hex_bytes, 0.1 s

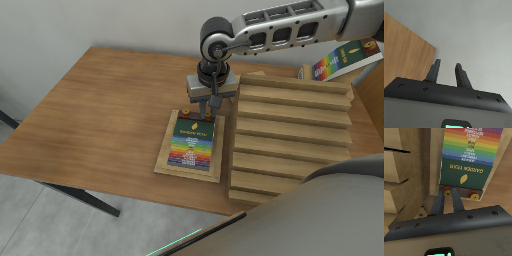R 45 382 321, 0 100 0, -98 0 -21, 19. L -461 252 306, -24 23 94, -5 -97 22, 36. Base. Head -23 55. Camera 447, 0 82 57, 100 0 0

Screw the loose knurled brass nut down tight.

8008008008057FEAA0E93800800800800800800AB5800800800800800
